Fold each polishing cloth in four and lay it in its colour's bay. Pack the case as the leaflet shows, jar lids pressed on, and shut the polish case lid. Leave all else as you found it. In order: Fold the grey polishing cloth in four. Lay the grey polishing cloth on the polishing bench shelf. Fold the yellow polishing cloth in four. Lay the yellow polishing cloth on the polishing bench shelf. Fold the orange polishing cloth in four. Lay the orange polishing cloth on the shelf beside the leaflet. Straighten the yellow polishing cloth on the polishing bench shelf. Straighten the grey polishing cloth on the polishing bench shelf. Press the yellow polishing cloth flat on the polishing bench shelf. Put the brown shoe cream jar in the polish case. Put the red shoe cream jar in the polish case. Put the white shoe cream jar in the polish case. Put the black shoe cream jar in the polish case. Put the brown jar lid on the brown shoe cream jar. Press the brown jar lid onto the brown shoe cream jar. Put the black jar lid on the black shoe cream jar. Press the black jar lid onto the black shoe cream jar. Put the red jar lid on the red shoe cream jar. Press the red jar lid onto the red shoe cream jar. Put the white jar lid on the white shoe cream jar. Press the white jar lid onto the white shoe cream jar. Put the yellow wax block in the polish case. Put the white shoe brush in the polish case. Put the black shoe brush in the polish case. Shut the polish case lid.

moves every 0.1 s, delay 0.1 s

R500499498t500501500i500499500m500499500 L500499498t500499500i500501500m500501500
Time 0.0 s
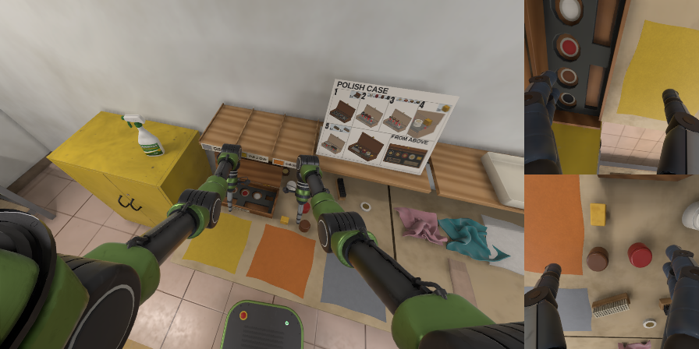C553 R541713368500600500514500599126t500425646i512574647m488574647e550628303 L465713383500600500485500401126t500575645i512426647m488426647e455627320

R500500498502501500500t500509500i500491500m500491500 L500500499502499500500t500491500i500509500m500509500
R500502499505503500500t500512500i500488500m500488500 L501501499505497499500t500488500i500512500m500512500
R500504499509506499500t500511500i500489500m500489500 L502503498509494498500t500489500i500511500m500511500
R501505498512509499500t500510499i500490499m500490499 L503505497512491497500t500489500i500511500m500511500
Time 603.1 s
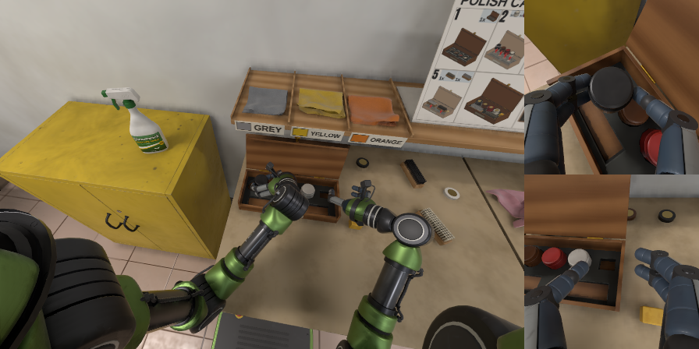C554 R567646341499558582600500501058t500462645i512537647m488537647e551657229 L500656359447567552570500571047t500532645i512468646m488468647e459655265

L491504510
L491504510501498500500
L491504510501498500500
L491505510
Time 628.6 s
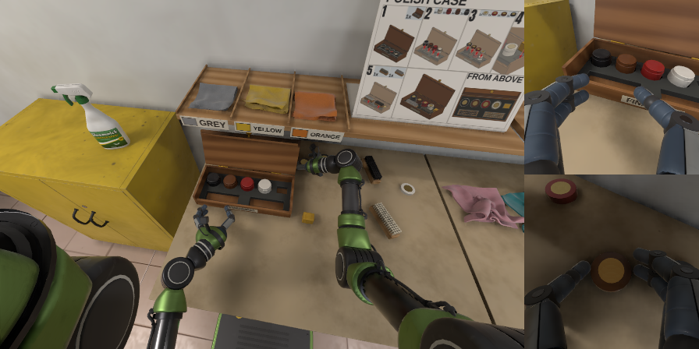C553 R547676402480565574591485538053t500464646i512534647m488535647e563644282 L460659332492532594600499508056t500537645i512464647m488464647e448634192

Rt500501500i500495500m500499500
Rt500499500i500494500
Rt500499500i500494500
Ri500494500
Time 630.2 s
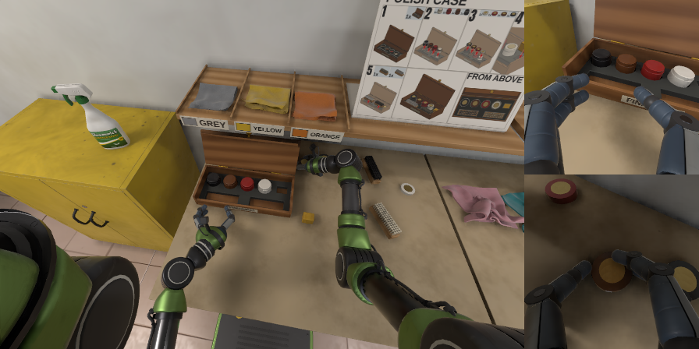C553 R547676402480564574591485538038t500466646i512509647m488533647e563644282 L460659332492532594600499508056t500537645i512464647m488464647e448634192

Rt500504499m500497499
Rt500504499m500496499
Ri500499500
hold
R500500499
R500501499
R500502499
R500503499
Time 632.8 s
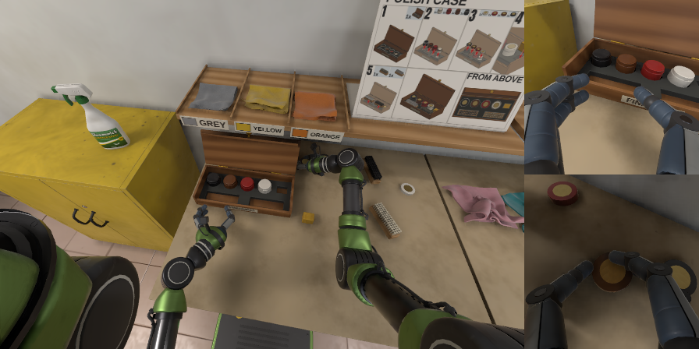C553 R547674401480564574591485538034t500468645i512505646m488533647e563645281 L460659332492532594600499508056t500537645i512464647m488464647e448634192

R510493477500502500500
R512494473t500502500m500495499
R513494473500502500500t500503500i500499500
R511495477i500498500m500498500
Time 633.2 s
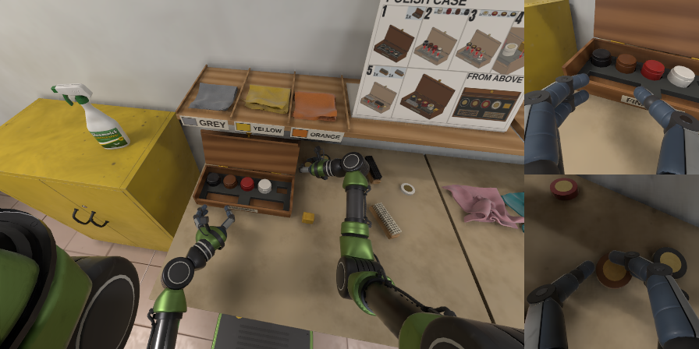C553 R550672394481565574592485537030t500470645i512505646m488530647e563648276 L460659332492532594600499508056t500537645i512464647m488464647e448634192

R508496482t500504500i500499501m500496500
R505497489500501500500t500504501i500499501
Rt500504500m500496500
Rt500504500m500496500
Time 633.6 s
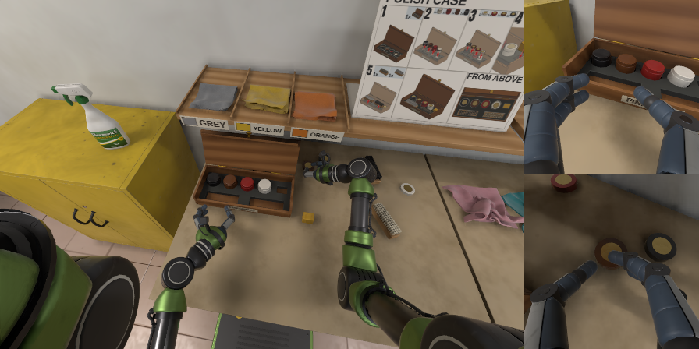C553 R553671388482565574592485536024t500474645i512504646m488526646e563650270 L460659332492532594600500508056t500537645i512464647m488464647e448634192

Rt500505500m500496500
R500499499t500505500m500496500
Rt500505500m500496500
Rt500505500m500496500
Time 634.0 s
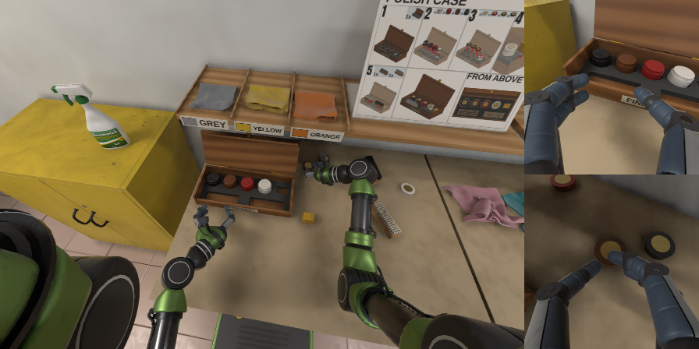C553 R554671388482565574592485535017t500479645i512504647m488522646e563650270 L460659332492532594600500508056t500537645i512464647m488464647e448634192

Rt500505500m500496500
Rt500505500m500496500
Rt500505500m500496500
R500499500502500500500t500492500i500518500m500504500
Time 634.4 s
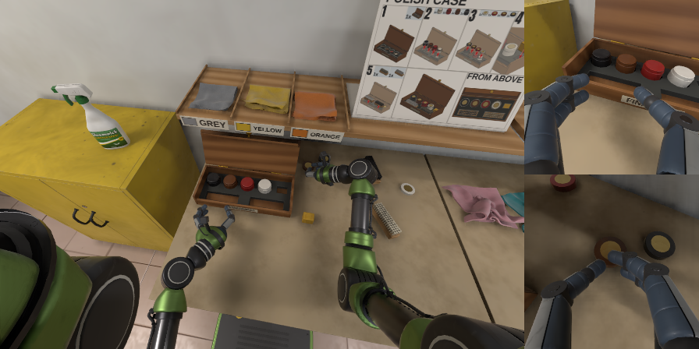C553 R554671388482565574592485535010t500484645i512504647m488518646e563650270 L460659332492532594600499508056t500537645i512464647m488464647e448634192

R499500502503500501500t500482500i500526500m500514500
R498500503506500502500t500474500i500533500m500523500
R498500505508500502500t500478500i500526500m500522500
R497500506509500502500
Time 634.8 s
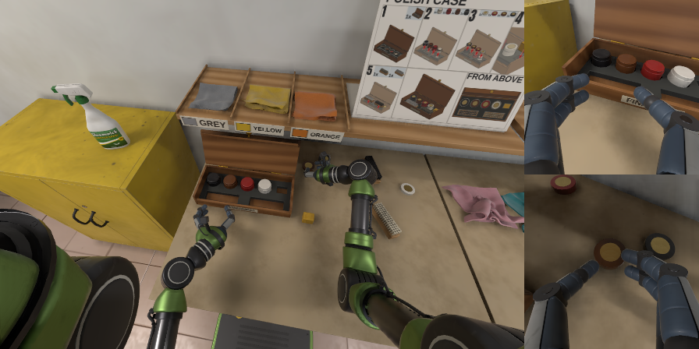C553 R554671388482563575593485535029t500475646i512520647m488523646e563650269 L460659332492532594600499508056t500537645i512464647m488464647e448634192

R497500507510500502500m500507500
R497500507510500503500
R497500507510500503500
R497499508510500503500
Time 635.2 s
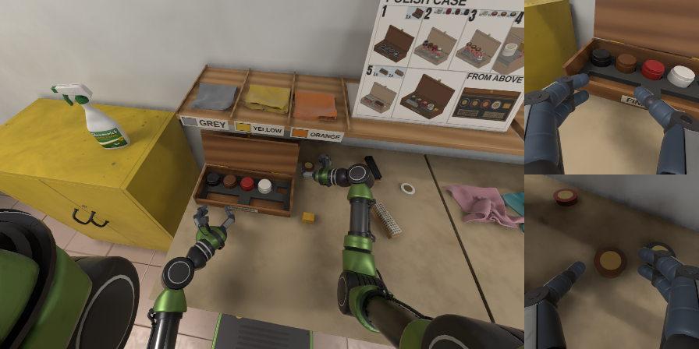C553 R553671391480554582593484533066t500458646i512541647m488541646e563651268 L460659332492532594600499508056t500537645i512464647m488464647e448634192

R497500508511500503500
R497500507510500502500
R498500505508501502500
R498500503
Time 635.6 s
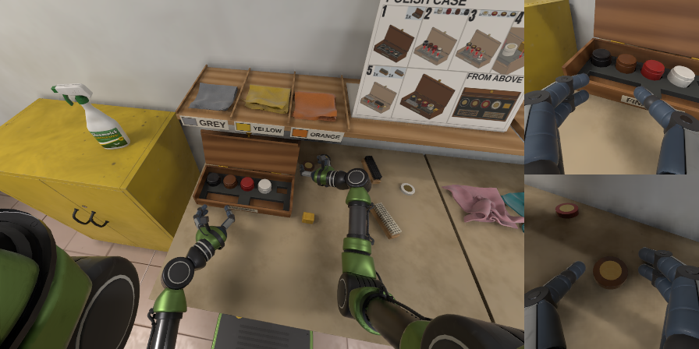C553 R552671394478545587593484532066t500458646i512541647m488541646e563651267 L460659332492532594600499508056t500537645i512464647m488464647e448634192

R499501502503500501500
R499503501
R499505501
R499506502
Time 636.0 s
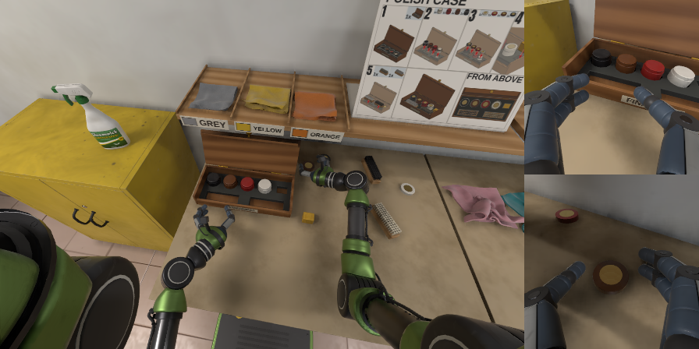C553 R551672395478539589594483530066t500458646i512541647m488541646e563651266 L460659332492532594600499508056t500537645i512464647m488464647e448634192

R499506502
R499506502
R499504501
hold
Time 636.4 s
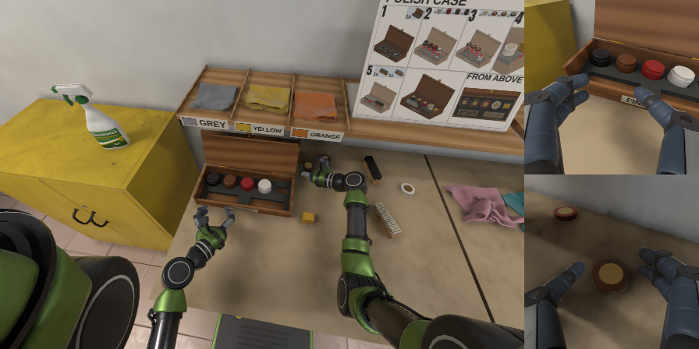C553 R551674396478539589594483530066t500458646i512541647m488541646e563651267 L460659332492532594600499508056t500537645i512464647m488464647e448634192

hold
R500500499
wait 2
R500501499t500502500i500498500m500498500
R499502500t500509499i500493499m500493500
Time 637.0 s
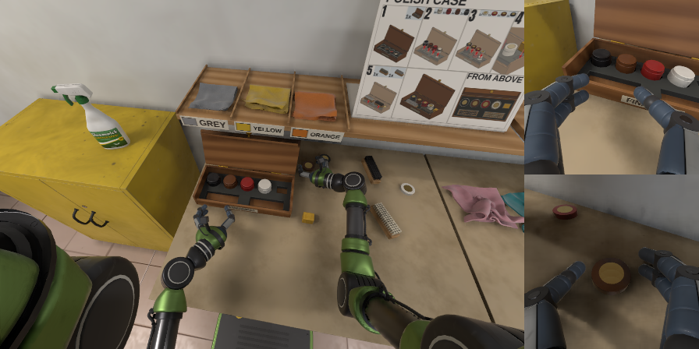C553 R551675396478539589594483531066t500458646i512541647m488541646e563651267 L460659332492532594600499508056t500537645i512464647m488464647e448634192

R499503500t500502500i500498500m500498500
R499503500t500511498i500491499m500491499
R500503499t500498500i500501500m500501500
R500502499i500501500m500501500
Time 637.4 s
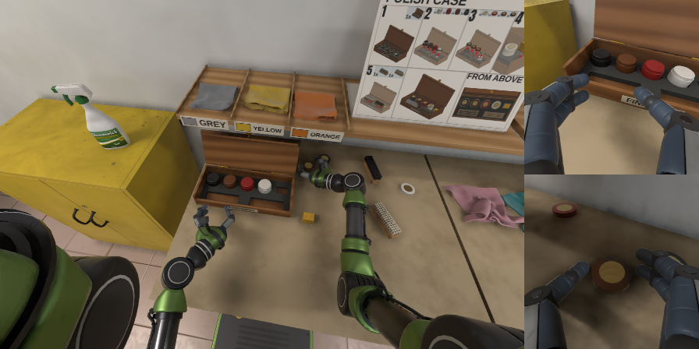C553 R551676396478539589594483531057t500463645i512537646m488537646e563651268 L460659332492532594600499508056t500537645i512464647m488464647e448634192

hold
hold
R500500499
hold
hold
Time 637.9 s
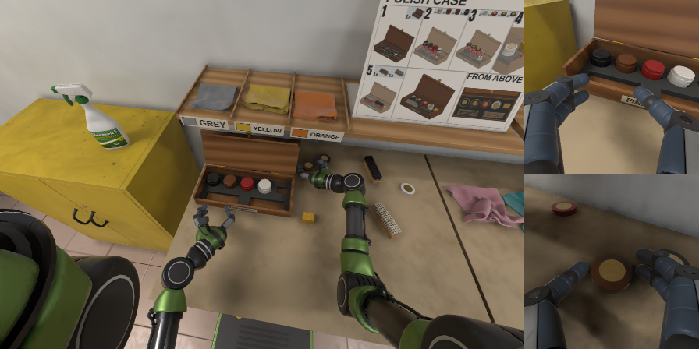C553 R551677396478539589594483531059t500461645i512537646m488538646e563651267 L460659332492532594600499508056t500537645i512464647m488464647e448634192

hold
Rt500505500i500495500m500495500
hold
R500500499
R500500499500501501500i500498500m500498500
Rt500506499i500496499m500496499
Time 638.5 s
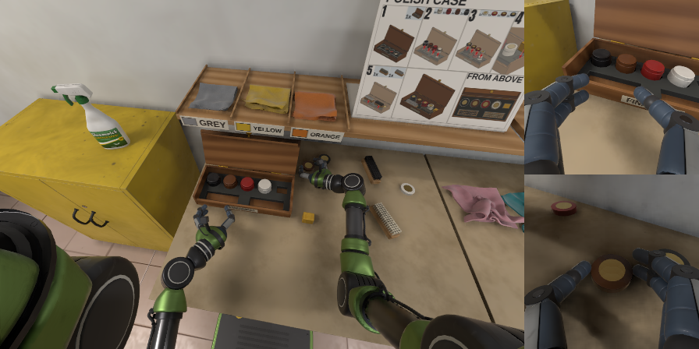C553 R551677396478539589594483530051t500465645i512533646m488534646e563651267 L460659332492532594600499508056t500537645i512464647m488464647e448634192

R500499498
R500499498m500495499
Ri500497500m500494500
Rt500504500
hold
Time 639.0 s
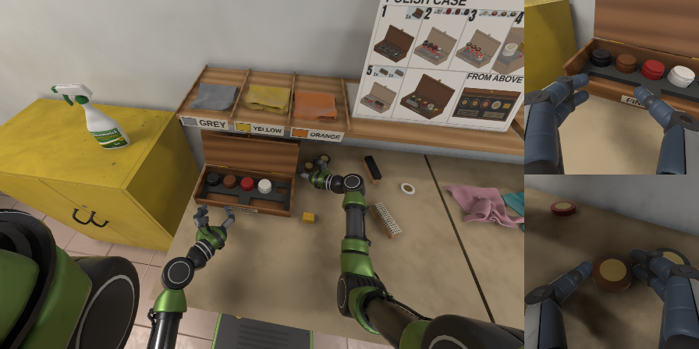C553 R551677396478539589594484530047t500468645i512530646m488534646e563651267 L460659332492532594600499508056t500537645i512464647m488464647e448634192

hold
Rt500503500m500495499
Rt500502500i500501501
Rt500501500i500502501m500496500
hold
Rt500501500m500497500
Ri500501500
R500500499t500501500
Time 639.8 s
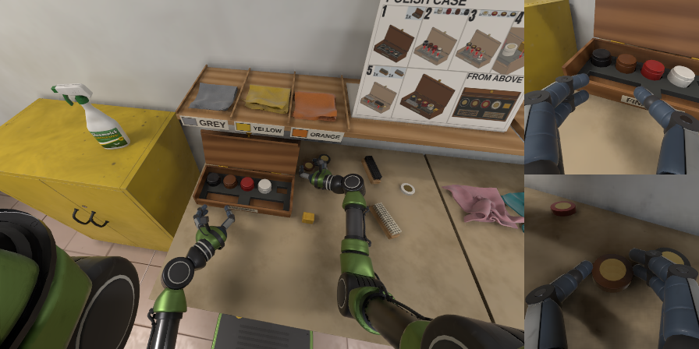C553 R551677396478539589594484530048t500467646i512530647m488534647e563651267 L460659332492532594600499508056t500537645i512464647m488464647e448634192

R500501499i500501500
R500502499t500501500
R500503500i500501500
hold
hold
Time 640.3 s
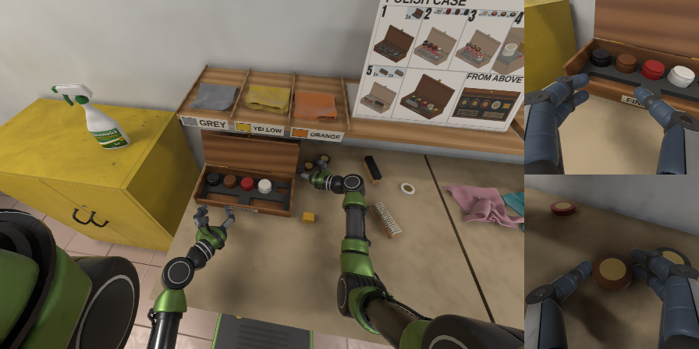C553 R551677396478539590594484530048t500467646i512531647m488534647e563651267 L460659332492532594600499508056t500537645i512464647m488464647e448634192

Rm500498499
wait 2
R500500499
R500498498m500496500
R500495497i500499500
R500492497
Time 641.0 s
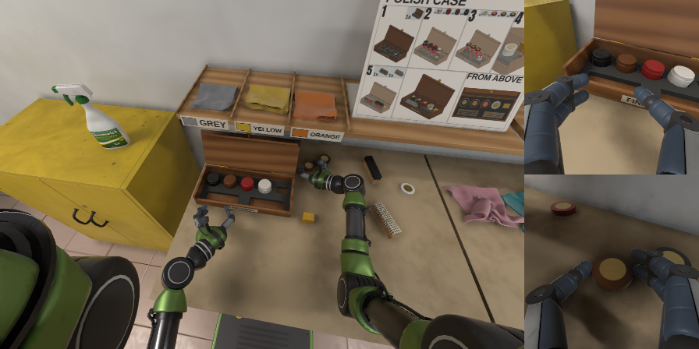C553 R551677396478539590594485530048t500467646i512531647m488534647e563651267 L460659332492532594600499508056t500537645i512464647m488464647e448634192

R499489497
R499488497m500497500
R499490497
R499492497i500501500m500498500
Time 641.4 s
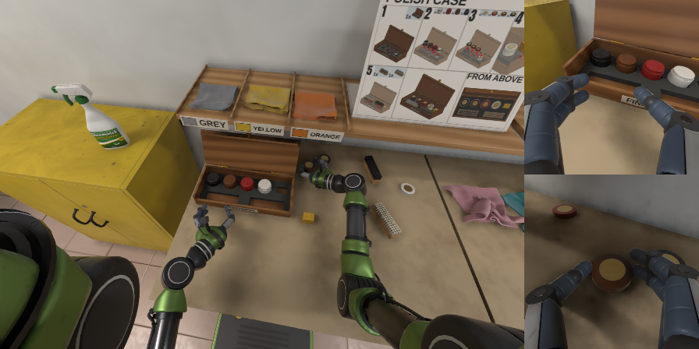C553 R551675395478539589594484530048t500467646i512530647m488533647e562652266 L460659332492532594600500508056t500537645i512464647m488464647e448634192

hold
hold
hold
hold
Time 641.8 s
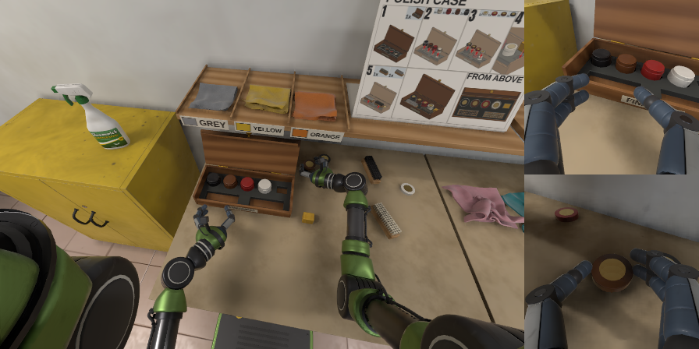C553 R551673395478539589594484530048t500467646i512531647m488533647e562652266 L460659332492532594600499508056t500537645i512464647m488464647e448634192

R500497494
R499495488500499500500
R499492481
R500489476500498500500
R500488474
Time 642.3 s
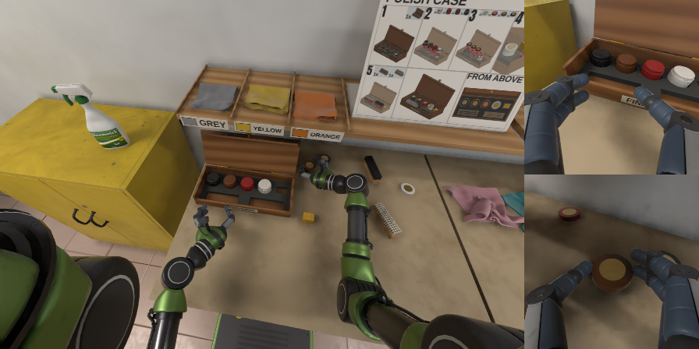C553 R551672392478539589594484530049t500467646i512531647m488533647e562652263 L460659332492532594600499508056t500537645i512464647m488464647e448634192

R499489473
R498489472500498500500
R497489472
R496489473500498500500
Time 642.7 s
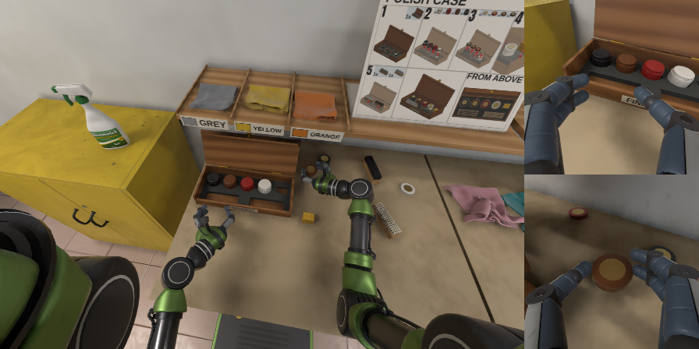C553 R550668384476539589593484532049t500467646i512531647m488533647e561654256 L460659332492532594600499508056t500537645i512464647m488464647e448634192

R494489474500498500500
R492488475501498500500
R490488474500497500500
R488488474500497500500
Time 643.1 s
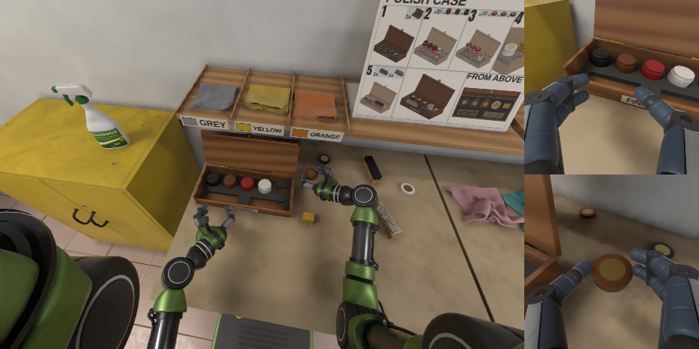C553 R549665375475539588593484534049t500467646i512531647m488533647e559656250 L460659332492532594600499508056t500537645i512464647m488464647e448634192

R487488474500497500500
R487488474500497500500
R486488475500497500500
R485489478500497500500
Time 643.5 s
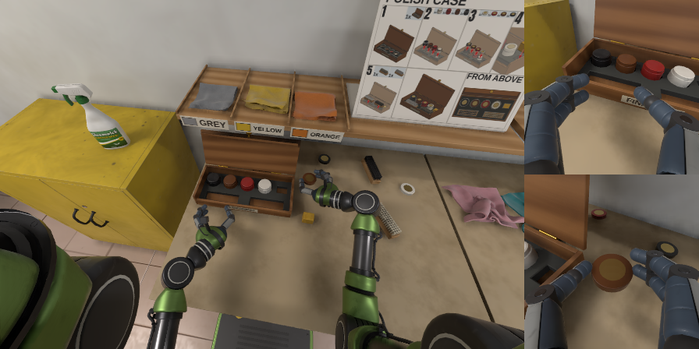C553 R545661367472539587592484537049t500467646i512531647m488533647e558656243 L460659332492532594600499508056t500537645i512464647m488464647e448634192

R483490482501497500500
R480493486500497500500
R477495490500497500500
R474497494500497500500
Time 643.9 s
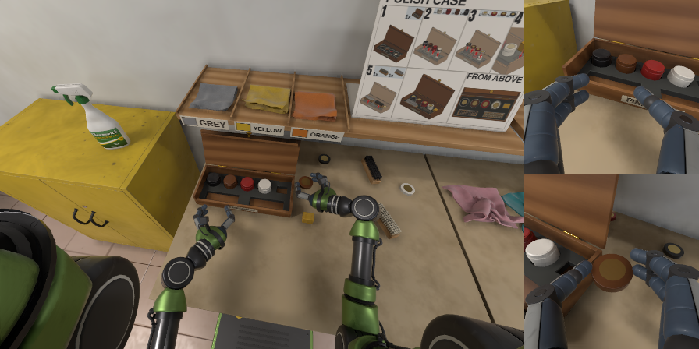C553 R540658361469539587590484539049t500467646i512531647m488533647e557656238 L460659332492532594600499508056t500537645i512464647m488464647e448635192

R473499496500497501500
R471500497500496501500
R470499498
R470499498501496500500
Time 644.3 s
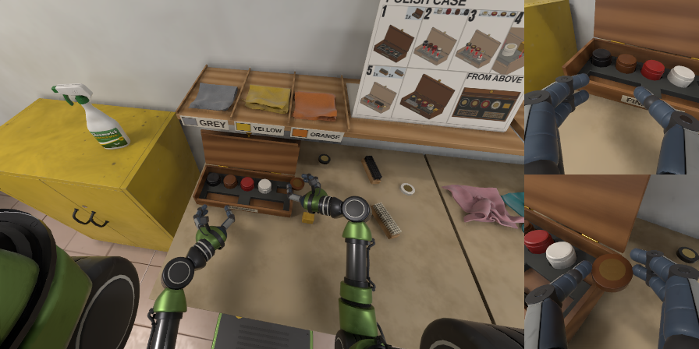C553 R531657359466539585589484542049t500467646i512531647m488533647e556656237 L460659332492532594600499508056t500537645i512464647m488464647e448635192

R471498498
R471498499500497500500
R471498500500497500500
R471499501500496500500
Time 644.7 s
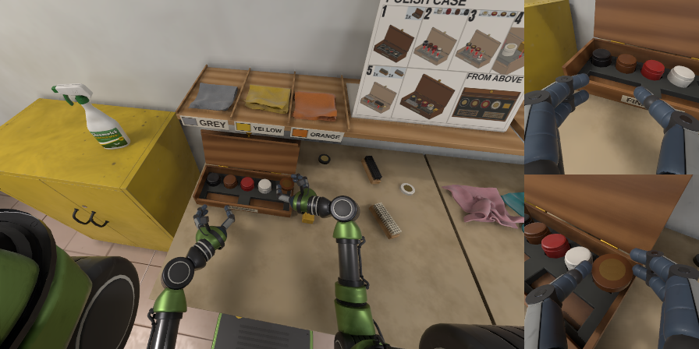C553 R522657359463539585588484545049t500467646i512531647m488533647e556656237 L460659332492532594600499508056t500537645i512464647m488464647e448634192

R471501501
R471501502500497500500
R471500503500497500500
R471499504500497500500
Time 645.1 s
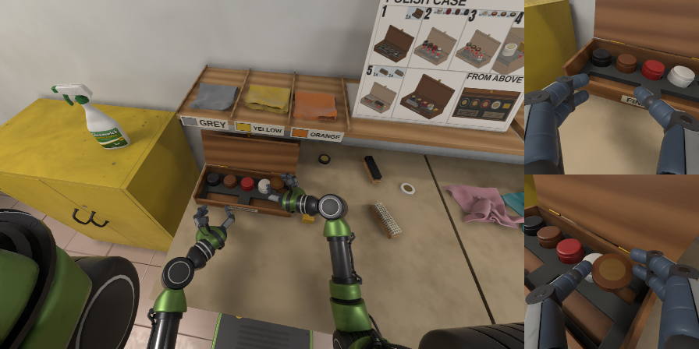C553 R512657359461539583586484548049t500467646i512531647m488533647e556656239 L460659332492532594600499508056t500537645i512464647m488464647e448634192

R471500505500497500500
R471501504500497500500
R470500504500497501500
R470501504500497501500
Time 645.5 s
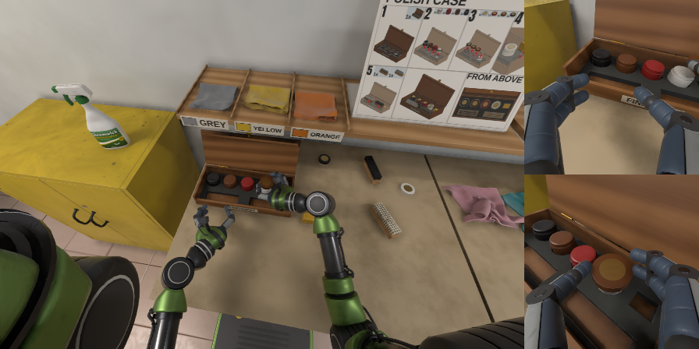C553 R503657361458539582585484551049t500467646i512531647m488533647e555656243 L460659332492532594600499508056t500537645i512464647m488464647e448634192

R471502505500497500500
R471501505500497500500
R470501505500497500500
R471500505500497500500
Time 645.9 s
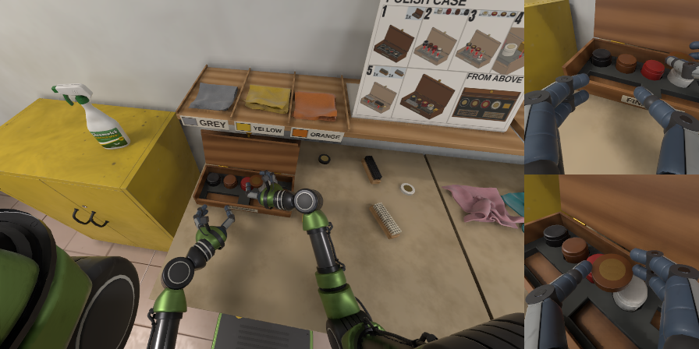C553 R493658362455539580583484554049t500467646i512531647m488533647e554656247 L460659332492532594600499508056t500537645i512464647m488464647e448634192

R471500505500497500500
R472501506500497500500
R472502507500497500500
R472503507500497500500
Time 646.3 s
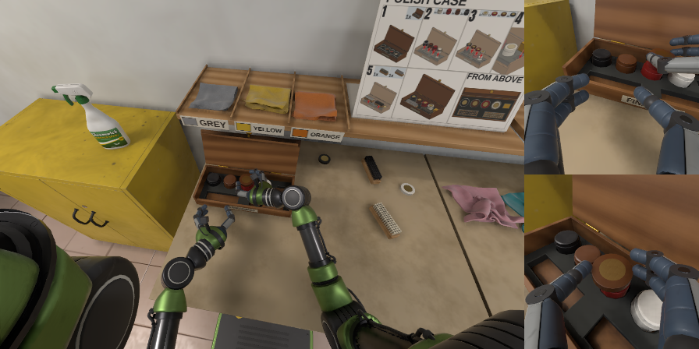C553 R483658364453539579581484556049t500467646i512531647m488533647e552655251 L460659332492532594600499508056t500537645i512464647m488464647e448634192

R472503507500497500500
R472504507
R473504508500498500500
R477504507500498500500
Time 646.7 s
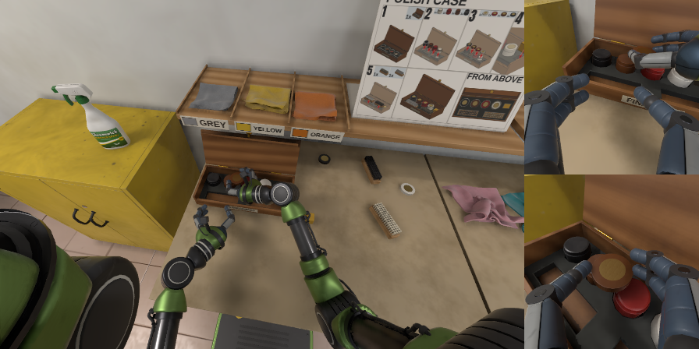C553 R474660367451539578580484559049t500467646i512531647m488533647e548654257 L460659332492532594600499508056t500537645i512464647m488464647e448634192

R483503505
R490502502
R496500500500499500500
R499499500
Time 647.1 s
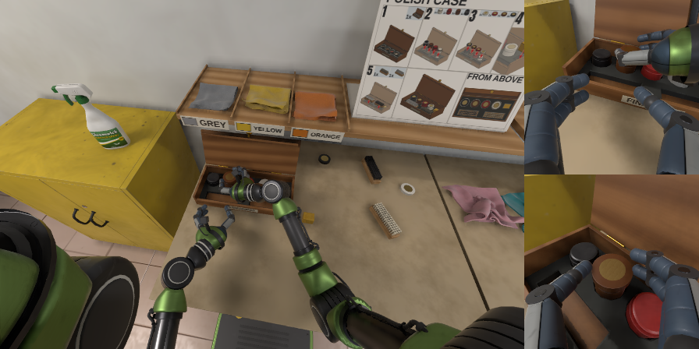C553 R468661369449539577579484560049t500467646i512531647m488533647e546653260 L460659332492533594600499508056t500537645i512464647m488464647e448634192

hold
hold
hold
hold
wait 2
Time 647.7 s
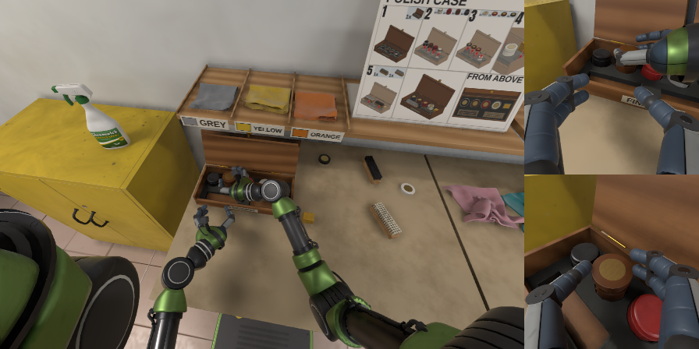C553 R468661369449539576578484560049t500467646i512531647m488533647e546653260 L460659332493532594600499508056t500537645i512464647m488464647e448634192

R501500499
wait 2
R501500500
R500502501
R500503502
R500505502
R501506501
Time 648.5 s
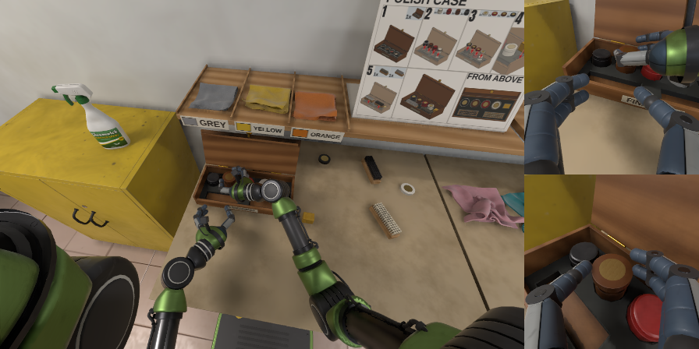C553 R468662370449539576578484560049t500467646i512531647m488533647e546653261 L460659332493532594600499508056t500537645i512464647m488464647e448634192

R501506501
R501505500
R500503500
hold
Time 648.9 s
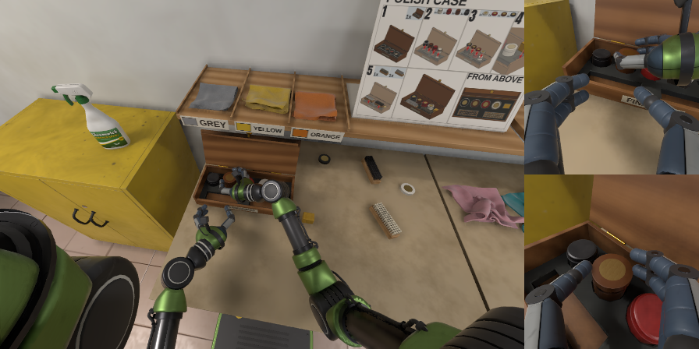C553 R468664370449540576578484560049t500467646i512531647m488533647e546653261 L460659332493532594600499508056t500537645i512464647m488464647e448634192

hold
hold
R500500499
R500501499
R500502499
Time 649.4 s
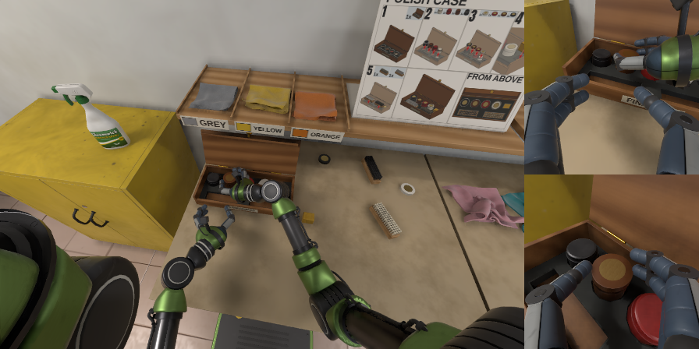C553 R468664370449539576578484560049t500467646i512531647m488533647e546653261 L460659332493532594600499508056t500537645i512464647m488464647e448634192

R500503499
R500503499
R500503499
R500502499
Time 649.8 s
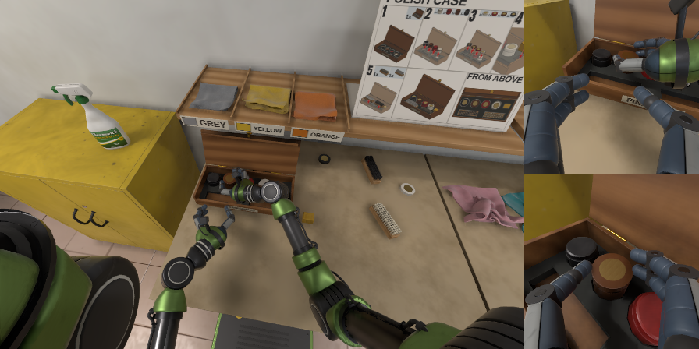C553 R467665370449539576578484560049t500467646i512531647m488533647e546653261 L460659332493532594600499508056t500537645i512464647m488464647e448634192

hold
R501501499
hold
hold
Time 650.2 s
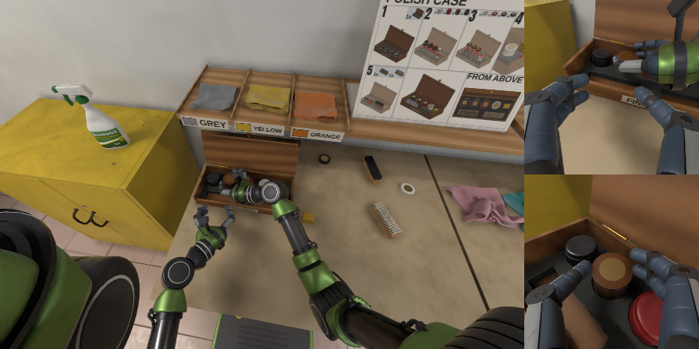C553 R467666370449539576578484560049t500467646i512531647m488534647e546653261 L460659332493532594600499508056t500537645i512464647m488464647e448634192

hold
hold
R500499500
hold
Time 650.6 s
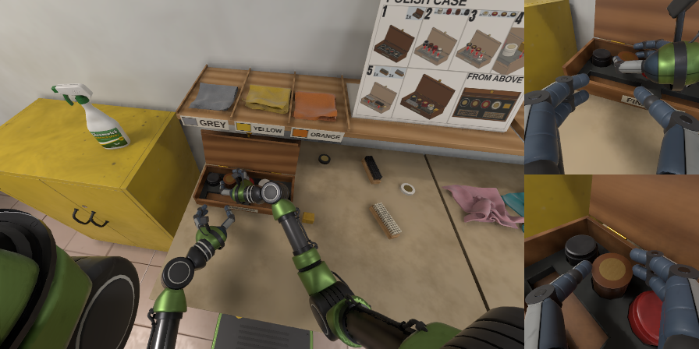C553 R468666370449539576578484560049t500467646i512531647m488534647e546653261 L460659332493532594600499508056t500537645i512464647m488464647e448634192

hold
R501500499
R501501499
hold
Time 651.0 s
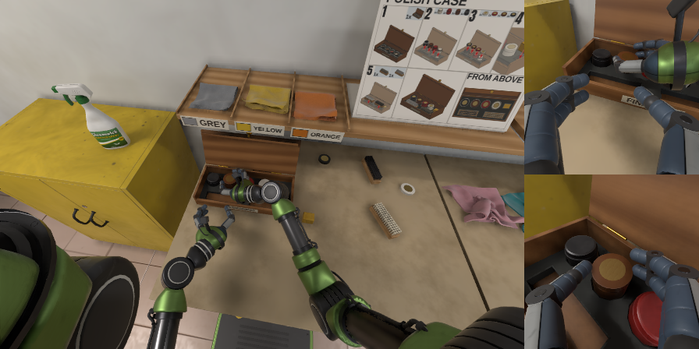C553 R467666370449539576578484560049t500467646i512531647m488533647e546653261 L460659332493532594600499508056t500537645i512464647m488464647e448634192

R500502499
R500502499
R500502499
R501502499
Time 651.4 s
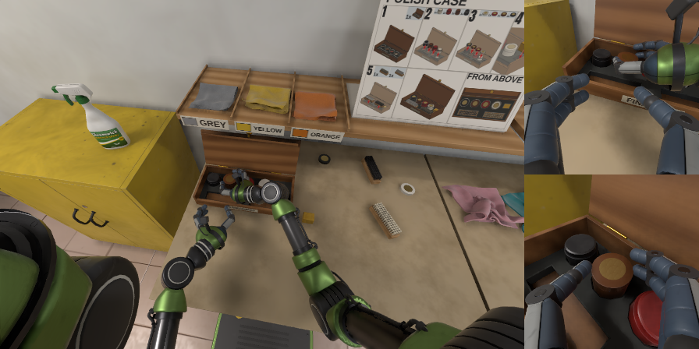C553 R467667370449539576578484560049t500467646i512531647m488534647e546653261 L460659332493532594600499508056t500537645i512464647m488464647e448634192

R500502499
hold
R500500499
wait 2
R501498499
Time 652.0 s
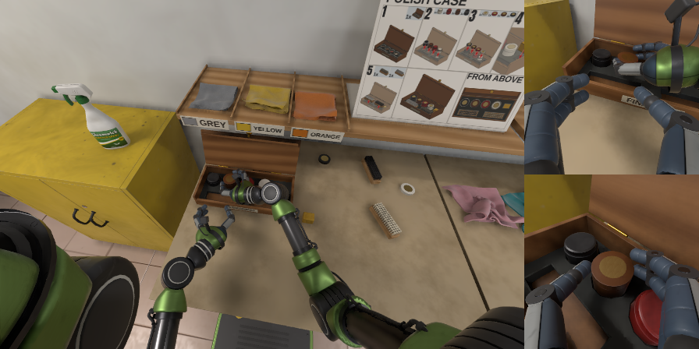C553 R467668370449539576578484560048t500467646i512531647m488533647e546653261 L460659332493532594600499508056t500537645i512464647m488464647e448634192

R501497499
R501496500
R500496500
R500496499
R500496499
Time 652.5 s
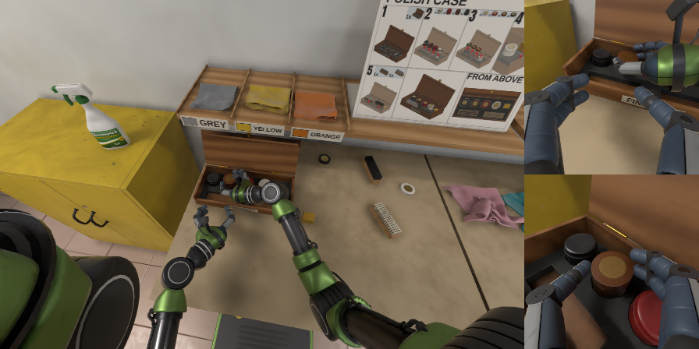C553 R468667370449540576578484560048t500467646i512531647m488533647e546653261 L460659332493532594600499508056t500537645i512464647m488464647e448634192

hold
hold
hold
hold
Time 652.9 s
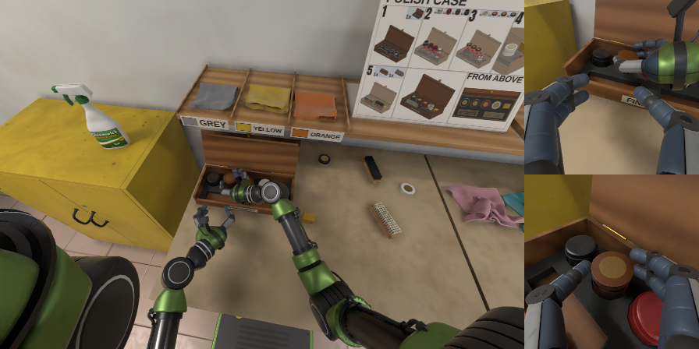C553 R467666370449540576578484560048t500467646i512531647m488533647e546653261 L460659332493532594600499508056t500537645i512464647m488464647e448634192

R501498499
R501497499
R501496500
hold
R500498500
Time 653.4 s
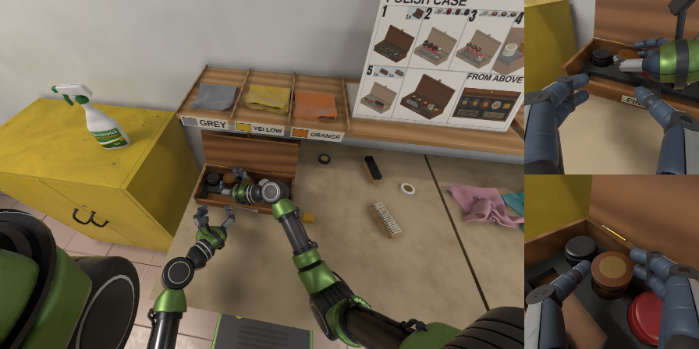C553 R468665370449540576578484560048t500467646i512531647m488533647e546653261 L460659332493532594600499508056t500537645i512464647m488464647e448634192

R500501499
R500503499
R500504499
R500505499
